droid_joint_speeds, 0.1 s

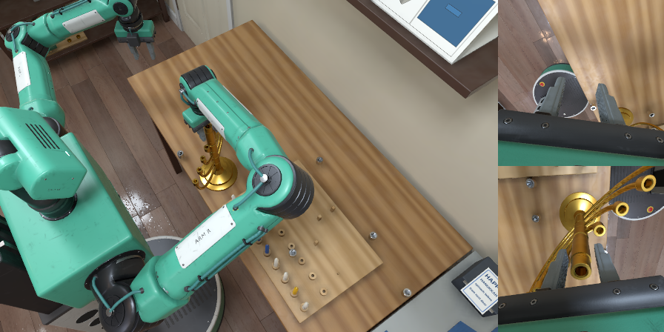R joints 121 8 -103 102 -61 77 -8, 455 77 267, -1 0 -100, -100 -8 1, 37. L joints 91 80 -68 115 101 -111 90, 446 451 284, 0 0 -100, 80 -60 0, 44. Torso joints 630. Base. Camera 226 -487 1146, 26 40 -88, 81 -58 -3

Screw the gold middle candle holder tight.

[-0.27, 0.02, 0.30, -0.01, -0.26, 0.29, -1.85, 0.66, 0.00, 0.00, 0.00, 0.00, 0.00, 0.00, 0.00, 0.60, -0.001, 0.000, 0.000, 0.00]
